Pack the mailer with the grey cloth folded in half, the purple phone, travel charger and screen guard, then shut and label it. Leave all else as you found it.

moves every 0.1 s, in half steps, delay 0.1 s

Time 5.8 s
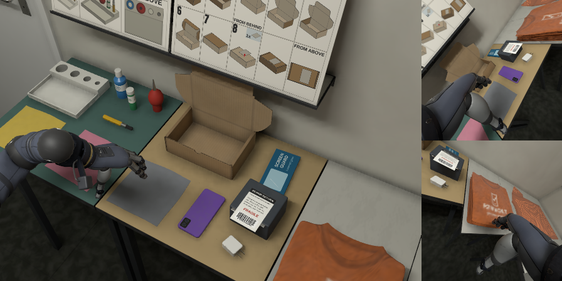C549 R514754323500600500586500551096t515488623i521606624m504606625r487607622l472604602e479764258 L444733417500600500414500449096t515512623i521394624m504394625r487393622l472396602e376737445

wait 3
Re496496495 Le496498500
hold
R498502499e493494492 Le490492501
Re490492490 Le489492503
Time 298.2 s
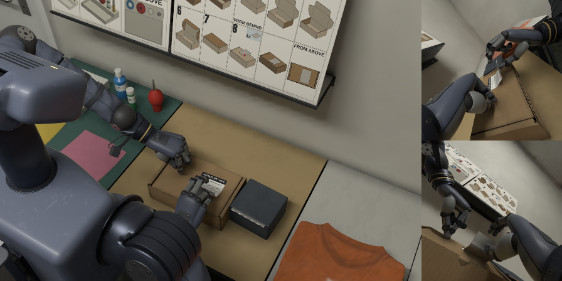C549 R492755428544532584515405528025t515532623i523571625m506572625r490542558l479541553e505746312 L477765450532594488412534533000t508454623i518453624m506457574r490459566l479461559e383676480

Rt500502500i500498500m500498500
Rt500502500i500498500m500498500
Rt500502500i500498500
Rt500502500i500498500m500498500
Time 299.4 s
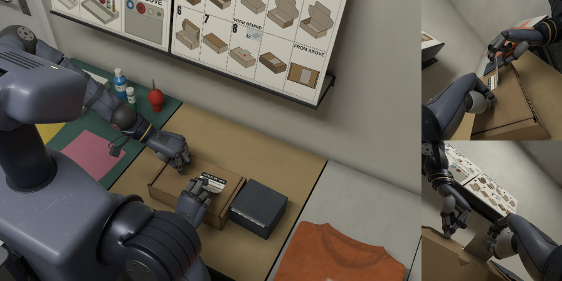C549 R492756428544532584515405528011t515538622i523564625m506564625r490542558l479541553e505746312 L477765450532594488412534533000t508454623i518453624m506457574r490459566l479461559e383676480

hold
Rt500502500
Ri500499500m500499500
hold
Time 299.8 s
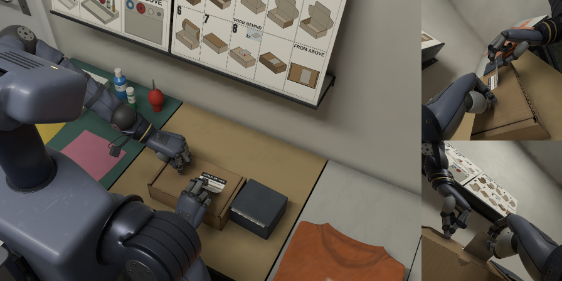C549 R492756428544532584515405528009t515539623i523563625m506563625r490542558l479541553e505746312 L477765450532594488412534533000t508454623i518453624m506457574r490459566l479461559e383676480

Rt500502500i500498500m500499500
Rm500499500
Rm500498500
Rt500503499i500499499
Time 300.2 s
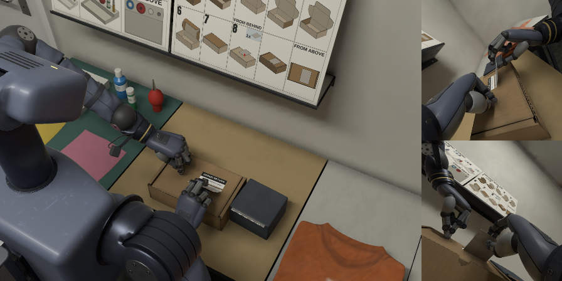C549 R492756428544532584515405528006t515540623i523561625m506562625r490542558l479541553e505746312 L477765450532594488412534533000t508454623i518453624m506457574r490459566l479461559e383676480

hold
Ri500499500m500499499
hold
hold
hold
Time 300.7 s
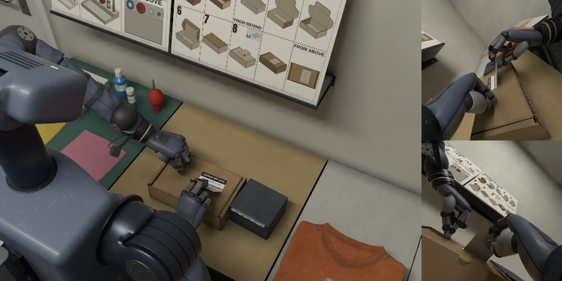C549 R492756428544532584515405528003t515541623i523560624m506560624r490542558l479541553e505746312 L477765450532594488412534533000t508454623i518453624m506457574r490459566l479461559e383676480

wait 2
Rt501503499i500499500m500499500l500500499
Rr500501499
Rr500501498l500501499
Rt500503499l500501499
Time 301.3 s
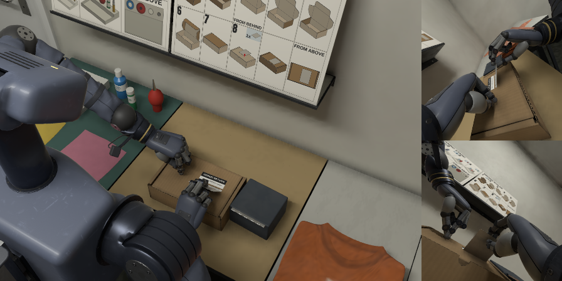C549 R492756428544532584515405528002t515542623i523559625m506559624r490542557l478541552e505746312 L477765450532594488412534533000t508454623i518453624m506457574r490459566l479461559e383676480

hold
hold
hold
Ri500499500
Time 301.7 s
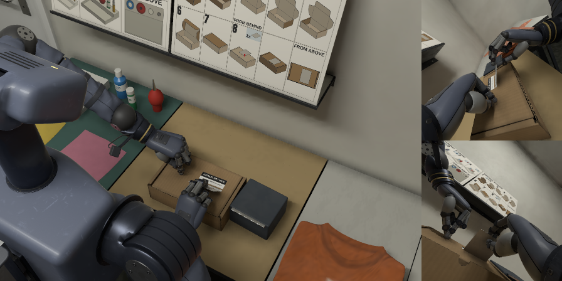C549 R492756428544532584515405528002t515542622i523559624m506559624r490543556l478542551e505746312 L477765450532594488412534533000t508454623i518453624m506457574r490459566l479461559e383676480

hold
Rt500503499
hold
hold
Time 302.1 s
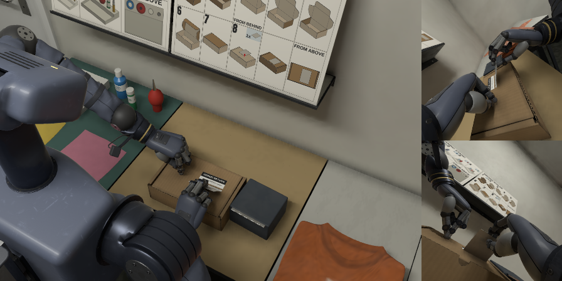C549 R492756428544532584515405528001t515543622i523558625m506559624r490543556l478542551e505746312 L477765450532594488412534533000t508454623i518453624m506457574r490459566l479461559e383676480

hold
hold
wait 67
R502498501497500501500
R502494504494500503500
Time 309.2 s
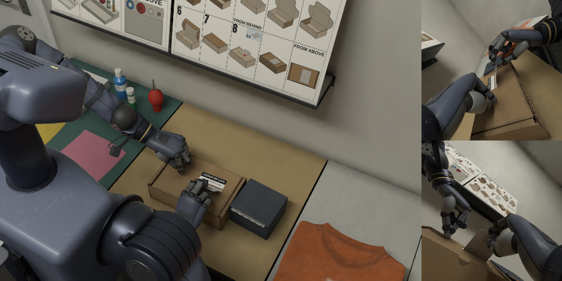C549 R492756428544532584515405528001t515543622i523558625m506559624r490543556l478542551e505746312 L477765450532594488412534533000t508454623i518453624m506457574r490459566l479461559e383676480

R502492504493500505500
R502490504490500506500m500499500
R502490504490500506500
R502490504490500506500
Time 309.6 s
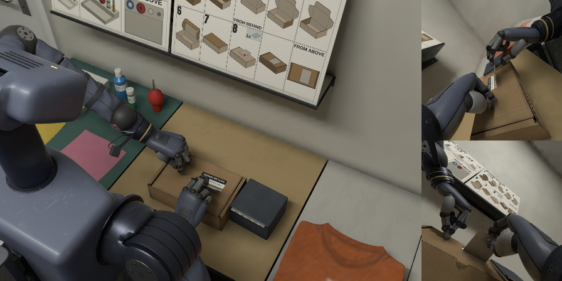C549 R492754429543539581518408534001t515542623i523558625m506559624r490543556l478542551e505746311 L477765450532594488412534533000t508454623i518453624m506457574r490459566l479461559e383676480

R502490504490500506500 L500504500
R503490502491500504500
R503490502491500504500
R502488501493500505500t500505499
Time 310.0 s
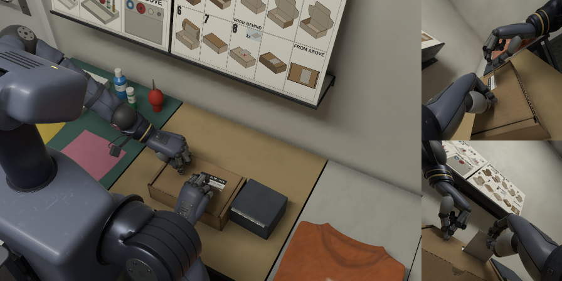C549 R493753430542547578522412541002t516541623i523558625m506559624r490543556l478542551e504746310 L477765450532594488412534533000t508454623i518453624m506457574r490459566l479461559e383676480

R499488502
R499488502t500505499
R502490501t500506498i500499500m500499500r500500501
R502490501t500507498 L500506500
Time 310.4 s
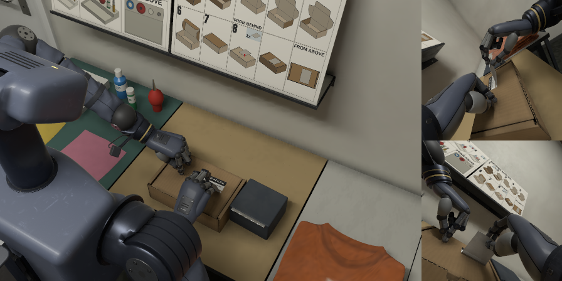C549 R493751430540550576524414545003t516540624i523558625m506559624r490543556l478542551e503746309 L477765449532594488412534533000t508454623i518453624m506457574r490459566l479461559e383676480

R502490501t500508497m500498500r500501500
R501490503t500509497i500498499
R501488503
R500492500t500504499
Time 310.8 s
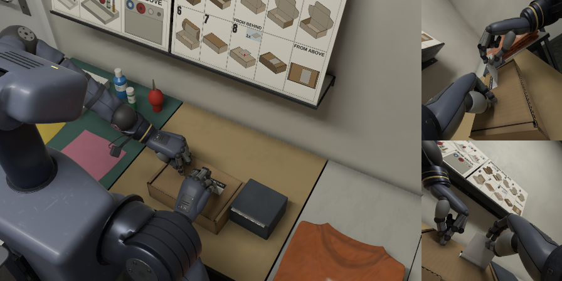C549 R493749431541550576524413544001t516542623i523557625m506557624r490543557l478542551e503746310 L477765449532594488412534533000t508453622i518453624m506457574r490459566l479461559e383676480

R502494501i500498500m500498499
R501494503
R501494503t500502499m500498499
R501494503i500497499m500498499
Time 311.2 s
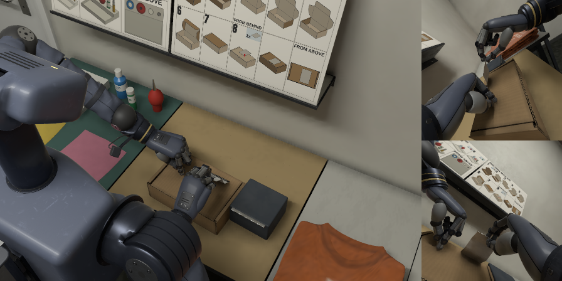C549 R493747431541550576524413544000t516544623i523557625m506557624r490543557l478542551e503746310 L477765449532594488412534533000t508453622i517453624m506457574r490459566l479461559e383676480

R501492503r499500499
hold
R500496500t501503499
R500496500
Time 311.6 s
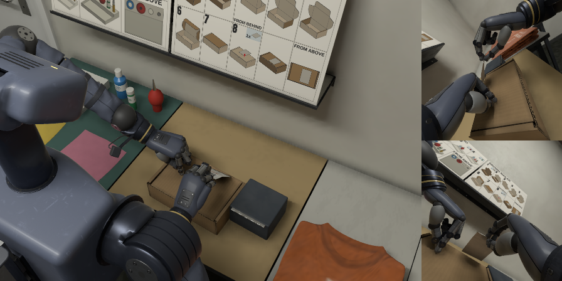C549 R493746432540550576524414544000t515543623i523556624m506556624r490543556l478542551e503747310 L477765449532594488412534533000t508453622i517453624m506457574r490459566l479461559e383676480

hold
hold
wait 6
Ri499498499
hold
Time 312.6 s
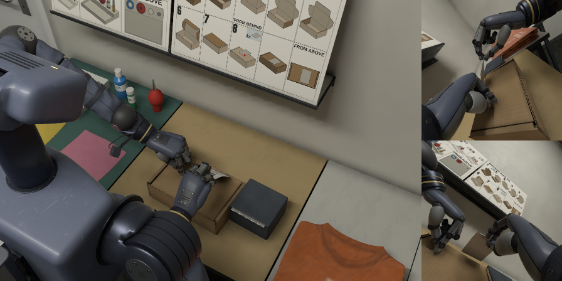C549 R493745431540550576524414544000t516543623i523556624m506556624r489543556l478542551e503747310 L477765449532594488412534533000t508453622i517453624m506457574r490459566l479461559e383676480

hold
hold
Rm500498499
hold
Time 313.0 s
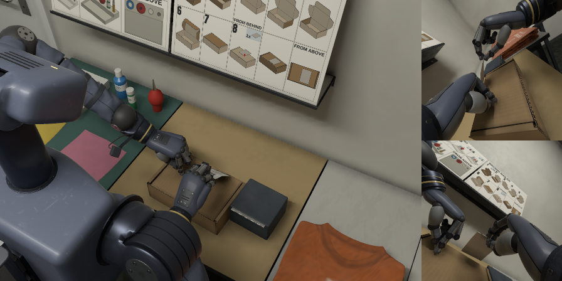C549 R493745431540550576524414544000t516543623i523556624m506556624r489543556l478542551e503747310 L477765449532594488412534533000t508453622i517453624m506457574r490459566l479461559e383676480

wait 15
Rm500498499
hold
hold
hold
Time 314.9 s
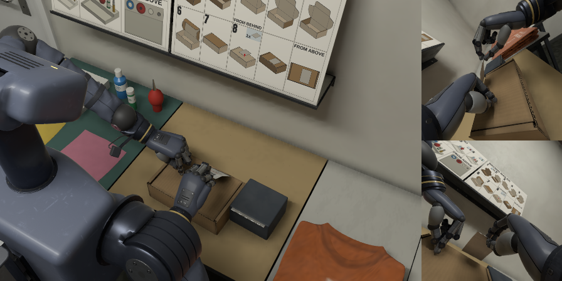C549 R493745431540550576524414544000t516543623i523556624m506556623r489543556l478542551e503747310 L477765449532594488412534533000t508453622i517453624m506457574r490459566l479461559e383676480

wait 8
Ri500497499
hold
L499504502
R499500502501500498500 L498500503
R497502501504500498500 L498494503
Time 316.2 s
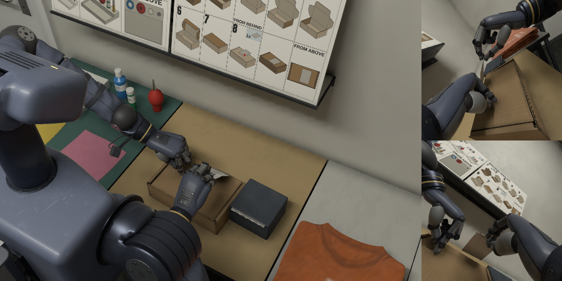C549 R493745432541550576523413544000t516543623i523556624m506556623r489543556l478542551e503747310 L477765449532594488412534533000t508453622i517453624m506457574r490459566l479461559e383676480

R496502500504502498500 L499488506
R493502500504502498500t501503500 L500482507
R491504499506500497500 L502482508
R491506499506500497500 L504484509
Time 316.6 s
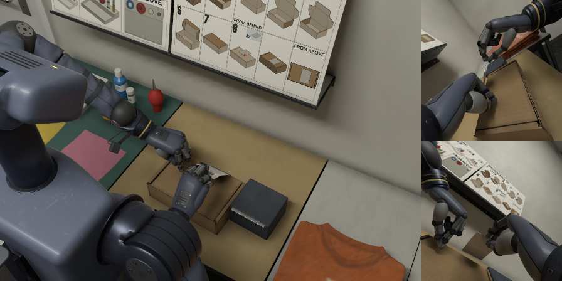C549 R492746432542547578522412541000t516543623i523556624m506556623r489543556l478542551e502747311 L477762451532594488412534533000t507455623i518453624m506457574r490459566l479461559e384673480

R491506499506500497500m500497499 L507486511
R490506501506500497500i499497499 L511486513
R488508500506500497500t501504499 L513488517
R488510500506500497500 L519486520
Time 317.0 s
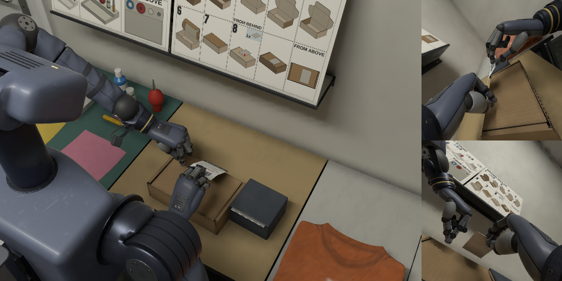C549 R490747432543542580520409537000t516543624i523556624m506555623r489543556l478542551e501748312 L479759454532594488412534533000t507455623i518453624m506457574r490459566l479461559e386668479

R488512500506500497500 L520490518e523486497
R488512500506500497500i500496499 L519492515e513494498
R491510499506500497500 L514494508e510498499
R494508499505500496500m500497499 L511496504e510498499
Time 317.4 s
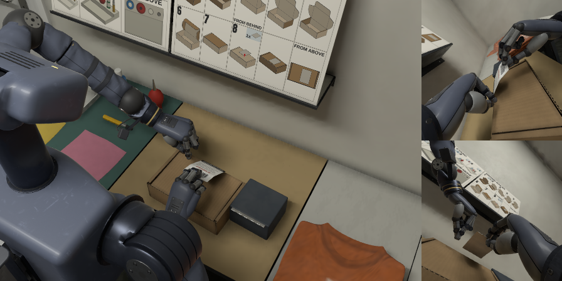C549 R488749432544536582517407532000t516543624i523555624m506555623r489543556l478542551e500748313 L483757458532594488412534533000t507455623i518453624m506457574r490459566l479461559e391664479

R497508498504500498500t500505498 L513498498e510502499
R498508496 L513502494e510504499
R498508496 L513502494
R498510496501500498500 L510500494
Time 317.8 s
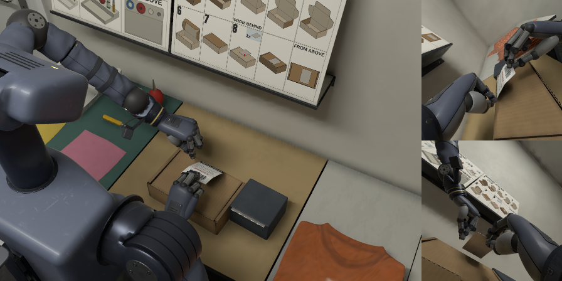C549 R487751431545534583516406530000t516543624i524555624m506555623r489543556l478542551e501749314 L485757457532594488412534533000t507455623i518453624m506457574r490459566l479461559e393664478

R498510496 L507500495
R498510496 L507500495
R498512496 L507500495
R498512496 L507502495
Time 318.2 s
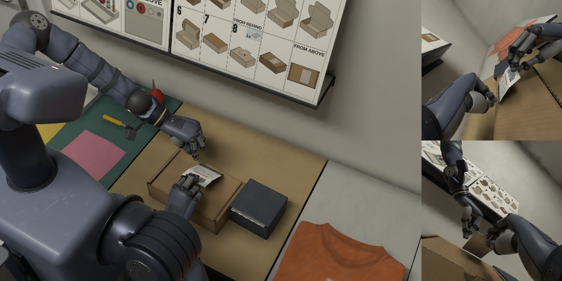C549 R486753431545533583515406529000t516543624i524555624m506555623r489543556l478542551e500749314 L487757456532594488412534533000t507455623i518453624m506457574r490459566l479461559e395665478

R496512495 L506502497
R496512495 L504502498
R496508495 L504502498
R498506496
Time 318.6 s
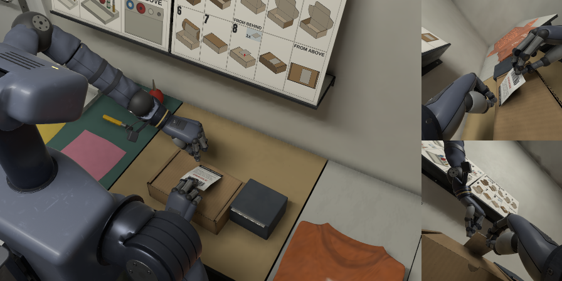C549 R485756430545533583515406529000t516543624i524555624m506555623r489543556l478542551e500749313 L489757455532594488412534533000t507455623i518453624m506457574r490459566l479461559e396666478

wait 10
Rt501506498
hold
hold
hold
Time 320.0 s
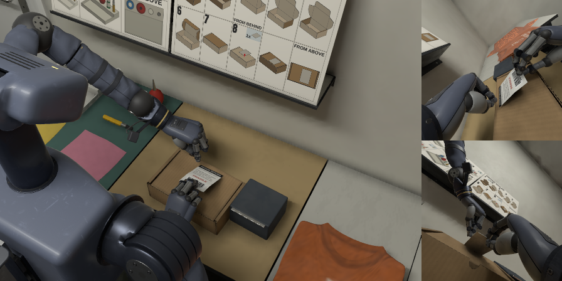C549 R485756429545533583515406529000t516543624i524555624m506555623r489543556l478542551e500749313 L489757455532594488412534533000t507455623i518453624m506457574r490459566l479461559e396666478

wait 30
R498502499 L503500495
R499504497 L508500491
R500506496 L512502486
R499510495 L514502483
R498510496 L517502482
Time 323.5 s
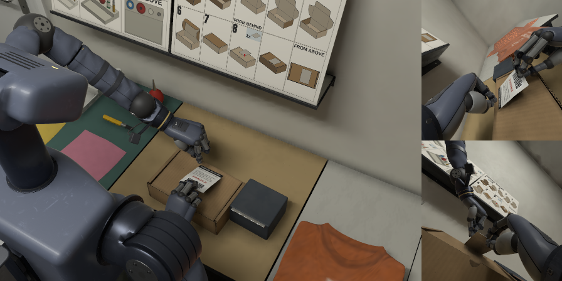C549 R485757429545533583515406529000t516543624i524555624m506555623r489543556l478542551e500749313 L490758453532594488412534533000t507455623i518453624m506457574r490459566l479461559e397668478

R498510496502500501500 L516504484
R499510497 L515508486
R499510497 L514510487
R499508497 L511510488
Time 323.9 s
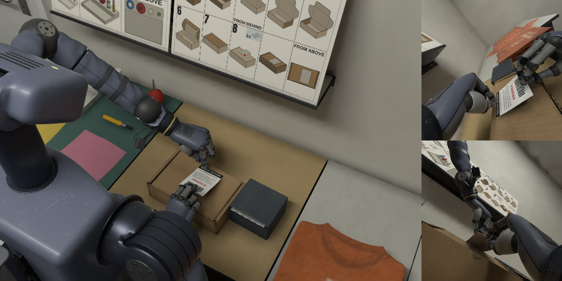C549 R485759428545532583516405528000t516543624i524555624m506555623r489543556l478542551e500749313 L494759450532594488412534533000t507455623i518453624m506457574r490459566l479461559e399671478

R498506499 L507512492
R498502499 L505514496
L502516497
L501512498
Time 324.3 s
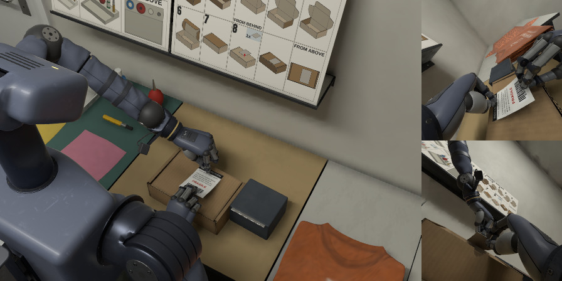C549 R485761428545532583516405528000t516543624i524555624m506555623r489543556l478542551e499749313 L496762448532594488412534533000t507455623i518453624m506457574r490459566l479461559e400675478

L500508500
Rt502506498i499496499 L500504500
hold
hold
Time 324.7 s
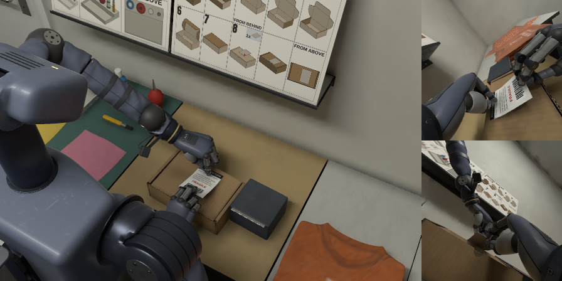C549 R485761428545532583516405528000t516543624i524555624m506555623r489543556l478542551e499749313 L496764448532594488412534533000t507455623i518453624m506457574r490459566l479461559e400677478

hold
hold
hold
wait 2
L500502500
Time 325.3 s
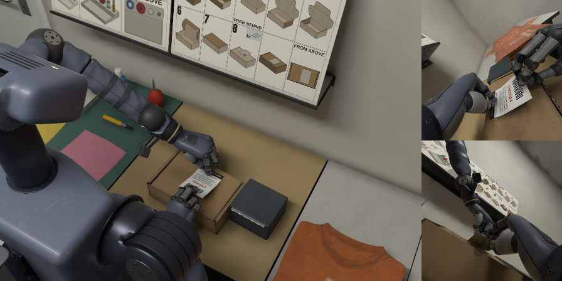C549 R485761427545532583516405528000t517542624i523555625m506555623r489543556l478542551e499749313 L496764448532594488412534533000t507455623i518453624m506457574r490459566l479461559e400677478

L500506500
L500508500
L501508498
L499508497
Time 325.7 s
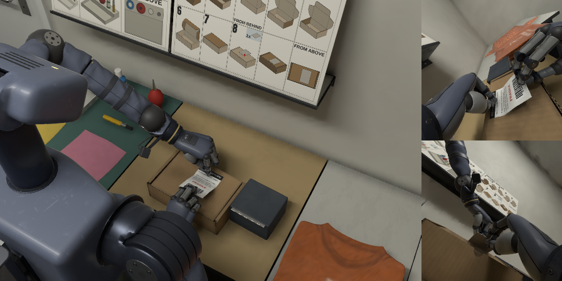C549 R485761427545532583516405528000t517542624i523555625m506555623r489543556l478542551e499749313 L496764448532594488412534533000t508454623i518453624m506457574r490459566l479461559e400678478

hold
hold
L500508500
Rm500499500
